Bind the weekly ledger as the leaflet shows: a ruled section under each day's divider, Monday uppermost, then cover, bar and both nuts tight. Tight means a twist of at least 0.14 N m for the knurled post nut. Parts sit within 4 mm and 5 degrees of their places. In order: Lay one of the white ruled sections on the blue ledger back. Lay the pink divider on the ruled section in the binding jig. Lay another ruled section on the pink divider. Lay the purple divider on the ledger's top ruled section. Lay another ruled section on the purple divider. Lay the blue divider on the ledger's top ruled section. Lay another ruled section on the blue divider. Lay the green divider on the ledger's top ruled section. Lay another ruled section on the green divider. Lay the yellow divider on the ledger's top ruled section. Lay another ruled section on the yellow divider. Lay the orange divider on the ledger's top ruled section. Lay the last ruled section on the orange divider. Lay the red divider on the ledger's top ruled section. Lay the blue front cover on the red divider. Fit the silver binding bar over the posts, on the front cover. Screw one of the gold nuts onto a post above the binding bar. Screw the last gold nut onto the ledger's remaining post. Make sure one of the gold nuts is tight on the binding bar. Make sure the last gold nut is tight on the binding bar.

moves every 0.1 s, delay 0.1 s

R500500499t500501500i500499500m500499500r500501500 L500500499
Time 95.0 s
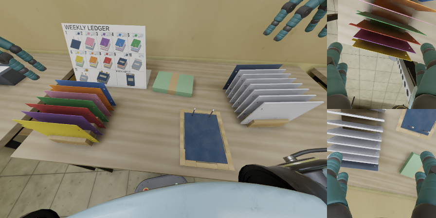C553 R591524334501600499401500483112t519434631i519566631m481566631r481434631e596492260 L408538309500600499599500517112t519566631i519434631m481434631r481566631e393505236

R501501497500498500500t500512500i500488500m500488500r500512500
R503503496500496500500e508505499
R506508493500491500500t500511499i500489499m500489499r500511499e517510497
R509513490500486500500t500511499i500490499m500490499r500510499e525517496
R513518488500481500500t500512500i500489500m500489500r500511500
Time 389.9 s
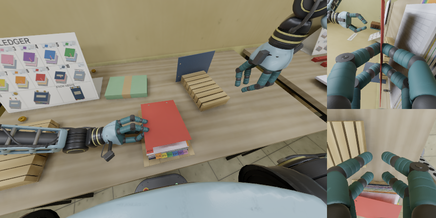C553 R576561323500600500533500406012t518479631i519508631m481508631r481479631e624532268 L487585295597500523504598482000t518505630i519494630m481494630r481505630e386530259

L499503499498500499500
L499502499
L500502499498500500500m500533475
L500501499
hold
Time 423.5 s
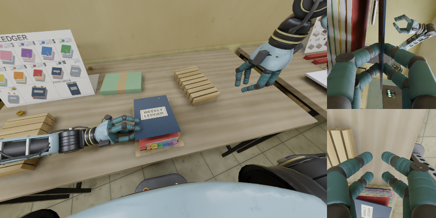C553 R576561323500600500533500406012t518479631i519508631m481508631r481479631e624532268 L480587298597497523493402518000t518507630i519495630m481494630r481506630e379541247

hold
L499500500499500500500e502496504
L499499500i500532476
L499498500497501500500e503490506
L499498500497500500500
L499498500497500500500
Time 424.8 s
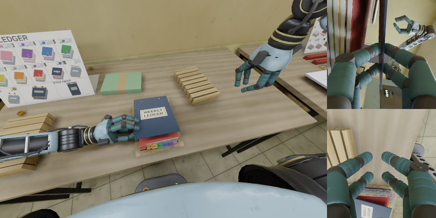C553 R576562323500600500533500406012t518479631i519508631m481508631r481479631e624532269 L479586298597498522493403523000t518507631i519495630m481494630r481506630e380538248

L500503500500499500500
hold
L500502499
hold
hold
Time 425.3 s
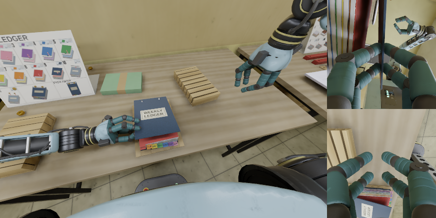C553 R576562323500600500533500406012t518479631i519508631m481508631r481479631e624532269 L479587298597498523493403522000t518507630i519495630m481494630r481506630e380539249

hold
L501500498499500501500t501484492i500525485m500526483r500474483
L501500495499500502500t500494498i500509496m500510496r500490496e500495498
L502499490499500504500t500501500i500499500m500499500r500501500
L503498486499500506500t500502500i500498500m500498500r500502500
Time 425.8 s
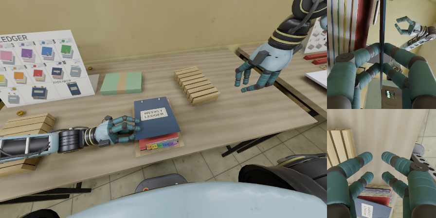C553 R576561323500600500533500406012t518479631i519508631m481508631r481479631e624532268 L480588297597501523495403523000t518508631i519493631m481492631r481507631e380538248

L504498482499500507500
L504498481498500507500
L503499484499500506500i500501499m500501499
L502499488499500505500
Lt500499499m500502499
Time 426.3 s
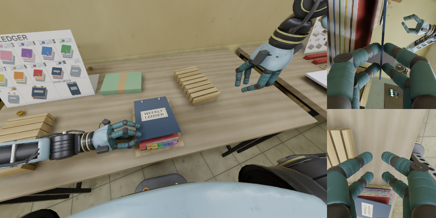C553 R576561323500600500533500406012t518479631i519508631m481508631r481479631e624532268 L481587291597510524503403525002t518510631i519492630m481490631r481509631e378536242

hold
hold
hold
L499500498499501502500t500501500i500499500m500501499r500501500
L498501497499501504500
L496502496498501507500i500499500
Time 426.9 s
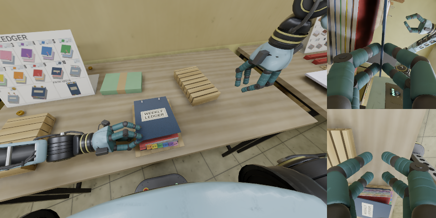C553 R576561323500600500533500406012t518479631i519508631m481508631r481479631e624532268 L481587290597512523506403525003t518510630i519492630m481491630r481509631e379534241

L493504495498502508500
L489505495498503508500
L485505495499504507500m500500499
L480502497499506505500
L476499498500507503500
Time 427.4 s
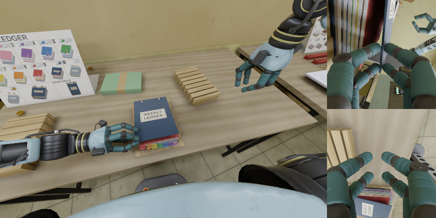C553 R576561323500600500533500406012t518479631i519508631m481508631r481479631e624532268 L477589289596522520516405527004t518511631i519491630m481490630r481509631e381526240

L476497499500508502500m500501500e511475505
L480497500500507501500i500499500m500499501r500501500
L487498500t500501500i500498500r500502500
Lm500498501
Li500498501
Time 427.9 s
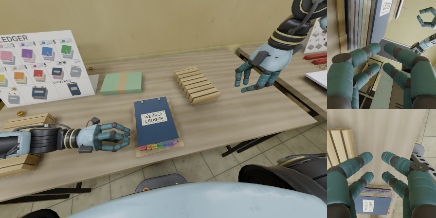C553 R576562323500600500533500406012t518479631i519508631m481508631r481479631e624533268 L469589289596524511520406526005t518511630i519490630m481489630r481511631e384519241

Lt500500501
hold
Lr500501500
R500498499 L500497499
R500493499e500493500 L500492499e501493501
R500485499e500485500 L500485499e501485501
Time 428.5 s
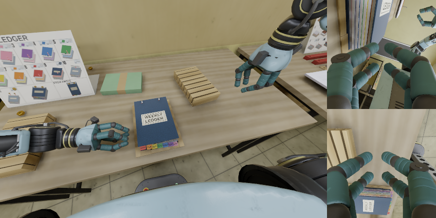C553 R576561323500600500533500406012t518479631i519508631m481508631r481479631e624532268 L469589289596524511520406526007t518512631i519488631m481488631r481512631e384519241

R500476499e499476500 L500476499e501477500
R500468499e499471501 L500469499e501471498
R500466499e499468501 L500467499e501469498
R500468499e499469501 L500468498e500470499
R500470499e500469500 L500469498e500470500
